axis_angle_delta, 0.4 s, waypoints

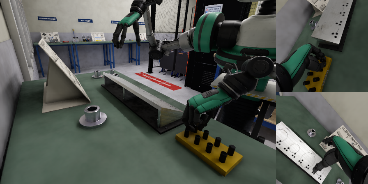R 380 -421 253, -2 1 -100, 100 -1 -2, 96, tips 15 -12 123, 21 106 124, 4 106 125, -13 107 122, -28 104 102. L 444 -52 36, 1 0 -100, -57 82 0, 7, tips 15 -35 124, 24 -55 125, 6 -58 125, -10 -40 65, -22 -39 59. Base. Camera 845 76 307, -67 -64 -38, -69 72 1

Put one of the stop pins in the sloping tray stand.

right position: 0.0 0.0 0.0; thumb: 0.0 0.0 0.0; index: 0.0 0.0 0.0; middle: 0.0 0.0 0.0; ring: 0.0 0.0 0.0
left position: -1.5 -2.0 4.4; rotation: -0.14 -0.93 -0.34 5.2; gripper: 0.0; thumb: 0.0 -0.4 -0.1; index: -0.1 0.2 -0.1; middle: 0.0 0.4 -0.1; ring: 0.0 -0.1 -0.3; little: 0.1 -0.1 -0.3
